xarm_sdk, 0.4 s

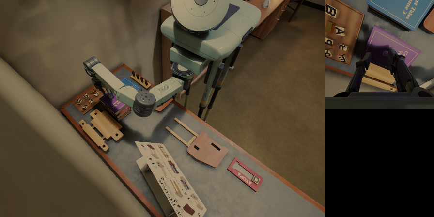R 569 -339 155, -1 1 -100, -41 91 1, 43. Base. Camera 823 365 1004, -40 -35 -85, -64 76 -2
arm.set_servo_cartesian([568.6, -338.6, 154.9, 179.2, 0.0, -155.7])
arm.set_gripper_position(306)
base.move(0.0, 0.0, 0.0)

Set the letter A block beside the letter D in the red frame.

arm.set_servo_cartesian([583.0, -461.4, 142.2, 180.0, 0.0, -163.1])
base.move(0.1, -0.1, 0.0)
